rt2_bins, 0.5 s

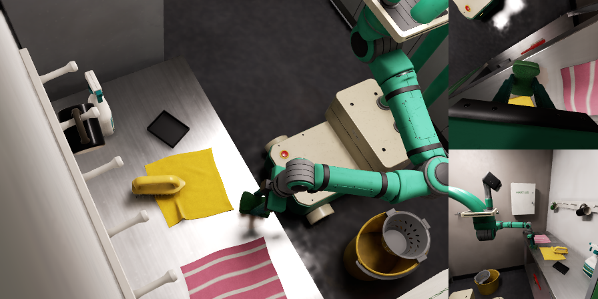R 533 217 925, 21 -15 -97, 61 79 1, 48. Camera 985 541 2337, -28 -34 -90, -88 46 10

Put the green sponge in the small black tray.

0 140 96 167 128 127 117 163
